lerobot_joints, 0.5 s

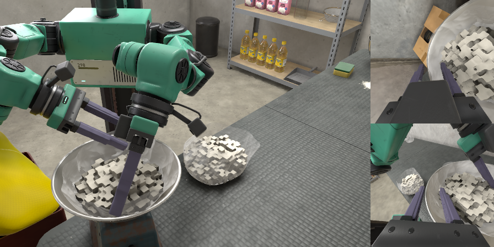R joints 108 9 -119 45 -4 69 -63, 536 128 254, -11 82 -56, 96 -5 -27, 40. L joints 87 18 -47 54 60 -80 -62, 713 152 248, 58 -29 -76, -81 -12 -57, 44. Torso joints 603. Camera 1081 264 644, -83 -2 -55, -3 100 1
{"right_j1.pos": 107.6, "right_j2.pos": 9.0, "right_j3.pos": -118.8, "right_j4.pos": 45.2, "right_j5.pos": -4.4, "right_j6.pos": 68.6, "right_j7.pos": -62.6, "right_grip.pos": 50, "left_j1.pos": 86.8, "left_j2.pos": 18.4, "left_j3.pos": -47.4, "left_j4.pos": 54.4, "left_j5.pos": 60.1, "left_j6.pos": -79.9, "left_j7.pos": -61.8, "left_grip.pos": 55, "t1.pos": 603.1}

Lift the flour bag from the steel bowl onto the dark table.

{"right_j1.pos": 107.4, "right_j2.pos": 8.6, "right_j3.pos": -118.9, "right_j4.pos": 44.5, "right_j5.pos": -4.3, "right_j6.pos": 68.9, "right_j7.pos": -62.6, "right_grip.pos": 0, "left_j1.pos": 87.0, "left_j2.pos": 18.2, "left_j3.pos": -47.4, "left_j4.pos": 54.1, "left_j5.pos": 60.2, "left_j6.pos": -79.9, "left_j7.pos": -61.9, "left_grip.pos": 0, "t1.pos": 603.1}
